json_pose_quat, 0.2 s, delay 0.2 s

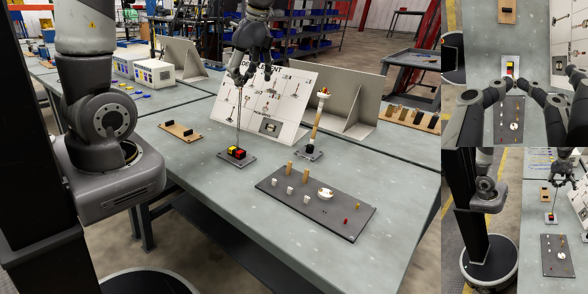R 509 34 293, 4 26 -96, 99 8 7, 4, tips 0 -14 175, 30 95 176, 0 13 178, -30 95 176. Camera -52 -535 504, 56 66 -50, 77 -64 2
{"arm": {"position": [0.509, 0.034, 0.293], "rotation": [0.073, -0.667, -0.732, -0.113], "gripper": 0.004, "thumb": [0.000, -0.014, 0.175], "index": [0.030, 0.095, 0.176], "middle": [0.000, 0.013, 0.178], "ring": [-0.030, 0.095, 0.176]}}

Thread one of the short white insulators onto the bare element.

{"arm": {"position": [0.509, 0.037, 0.286], "gripper": 0.000, "thumb": [0.000, -0.008, 0.173], "middle": [0.000, 0.004, 0.174], "ring": [-0.030, 0.094, 0.176]}}
